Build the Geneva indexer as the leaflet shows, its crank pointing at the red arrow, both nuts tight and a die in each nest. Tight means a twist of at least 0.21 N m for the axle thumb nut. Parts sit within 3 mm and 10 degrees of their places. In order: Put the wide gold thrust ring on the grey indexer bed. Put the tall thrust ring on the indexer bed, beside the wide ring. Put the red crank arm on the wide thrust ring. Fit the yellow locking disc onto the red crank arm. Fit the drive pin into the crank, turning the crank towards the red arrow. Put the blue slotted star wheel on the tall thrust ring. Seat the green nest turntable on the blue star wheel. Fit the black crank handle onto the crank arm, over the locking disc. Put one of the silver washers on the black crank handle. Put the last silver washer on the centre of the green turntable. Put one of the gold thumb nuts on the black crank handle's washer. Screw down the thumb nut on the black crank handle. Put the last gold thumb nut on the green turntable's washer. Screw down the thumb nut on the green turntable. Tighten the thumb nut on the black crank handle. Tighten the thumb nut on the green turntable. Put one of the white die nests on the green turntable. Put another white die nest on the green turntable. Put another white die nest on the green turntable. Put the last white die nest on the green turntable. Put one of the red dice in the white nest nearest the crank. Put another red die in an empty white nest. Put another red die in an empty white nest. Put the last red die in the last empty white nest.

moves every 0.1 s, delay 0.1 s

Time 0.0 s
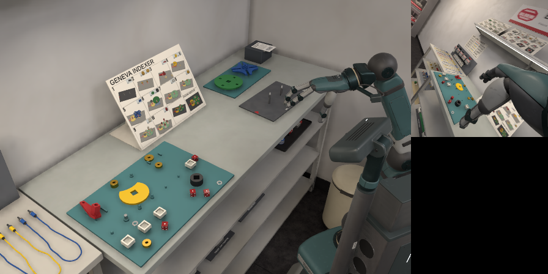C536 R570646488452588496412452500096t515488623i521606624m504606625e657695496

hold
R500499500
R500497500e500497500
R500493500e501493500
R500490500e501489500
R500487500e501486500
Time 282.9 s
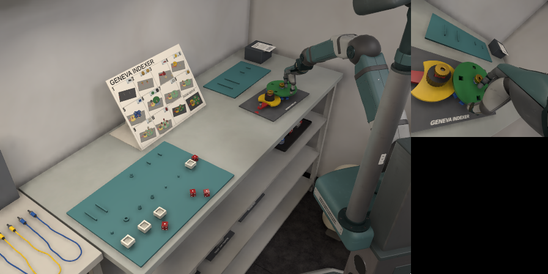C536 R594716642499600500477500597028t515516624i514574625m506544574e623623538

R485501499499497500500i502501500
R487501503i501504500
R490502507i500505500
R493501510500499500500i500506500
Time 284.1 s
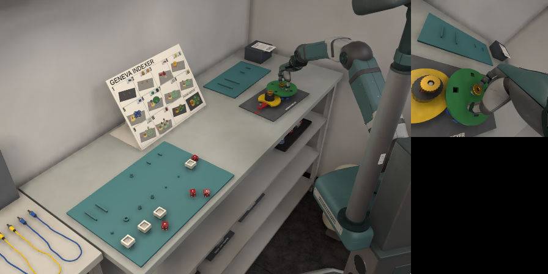C536 R591716650500600499476501597030t515517624i515580625m506544574e621631544

R509500489500501500500i500498500
R504500487
R502500487i501497500
R499500487
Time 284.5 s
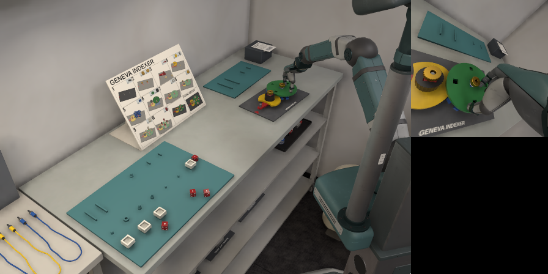C536 R595716646500600500478500598031t515516624i514581626m506544574e623626541

R495500488500499500500i502493500
R491500490500498500500
R488500492i502496500
R486501496499497499500
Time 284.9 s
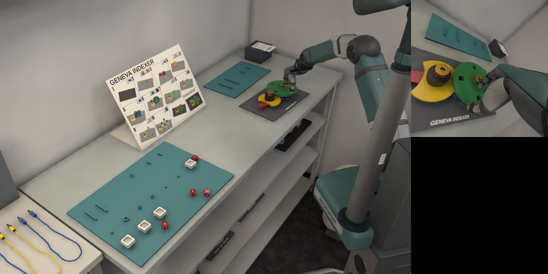C536 R594716642499600500477500597028t515516624i515574625m506544574e623623539

R486501499i501502500
R488502504500498500500i500504500
R491501507i500506500
R493500510500499500500
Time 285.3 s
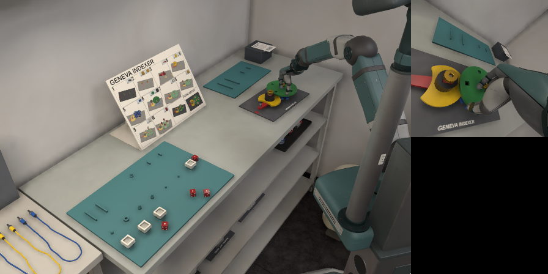C536 R589716642500600500474500597026t515517624i516570625m506544574e621624539

R494500511i499509501
R497501514i498510501
R500501516500501500500i498510500
R506500516500502500500i498507500
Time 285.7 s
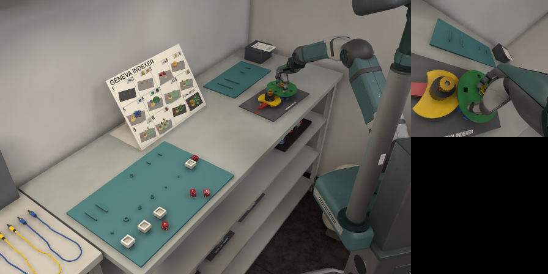C536 R587716646500600500473500596029t515517624i516576625m506544574e620627541

R511499513
R515500506500502500500i500497500
R516500499500503500500i500496500
R513500493i500496500
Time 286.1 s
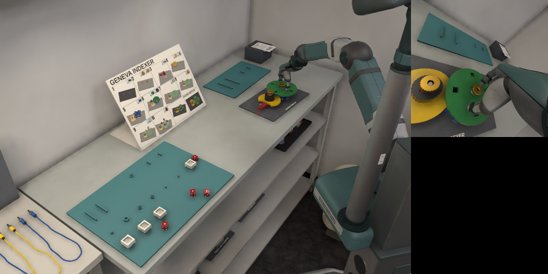C536 R592716651500600499476501597031t515517624i515580625m506544574e621631544

R509500488i500498500
R505500487
R502500487500500500500i501496500
R499500488
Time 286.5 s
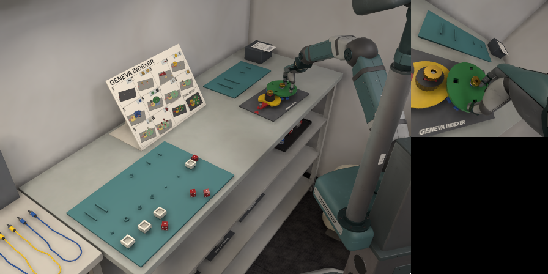C536 R595716646500600499478500597031t515516624i514581625m506544574e623626541

R495500488500499500500i502494500
R491500490500498500500i502494500
R487500492500497500500i503495500
R485501496
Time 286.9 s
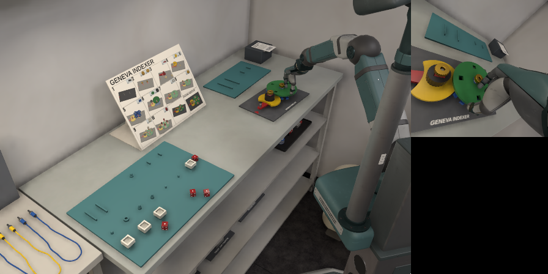C536 R594716642499600500477500597028t515516624i514574625m506544574e623623539

R486501499499497500500
R488501504i501504501
R490502507i500505501
R493501509500499500500i500506500
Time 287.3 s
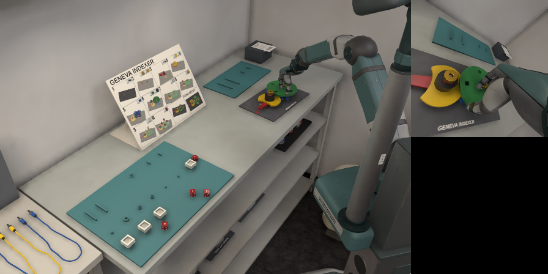C536 R589716642500600499474501597026t515516624i517571625m506544574e621624539

R495501511i499508500
R497500514i499509500
R500500516i498509501
R505500517500502500500
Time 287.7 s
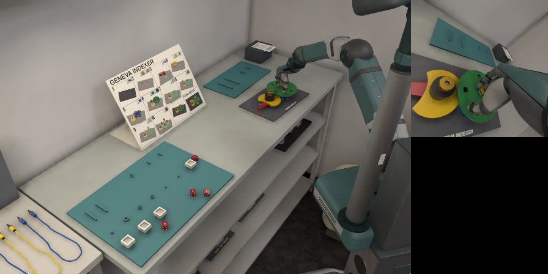C536 R587716646500600499473501596028t515517624i517576625m506544574e620627541

R509500515i498504500
R507500509i499498500
R503500503501501500500i500496500
hold
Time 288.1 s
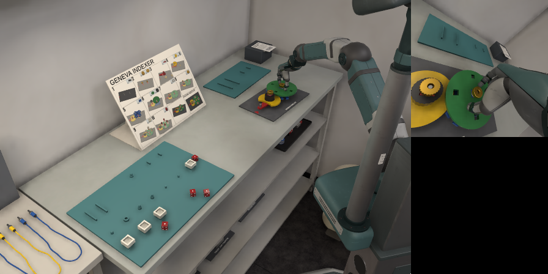C536 R589716651500600499475501597030t515517624i515580626m506544574e621632545

hold
R500494500500500500500
R500488500
R500482500
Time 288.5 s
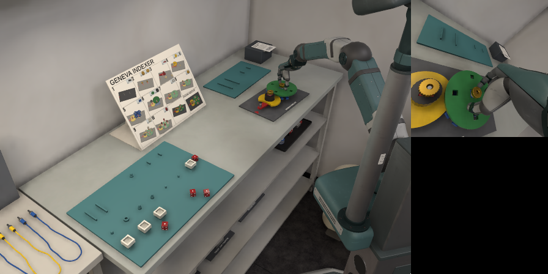C536 R589715651500600500476500597029t515516624i515577626m506544574e621631545

R500479500
R500481500
R500486500
R500491500
